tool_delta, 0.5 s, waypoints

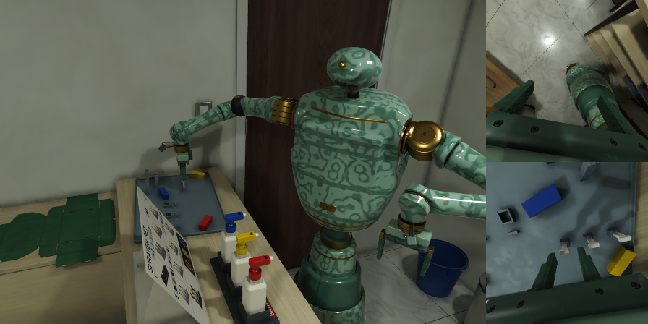R -260 754 1464, 0 100 0, -25 0 97, 37. L 468 702 827, 0 100 0, -82 0 58, 110. Base. Camera 1694, 1 42 91, 100 -1 0

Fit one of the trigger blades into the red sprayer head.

R501498501500500500500 L500500500 B500500500
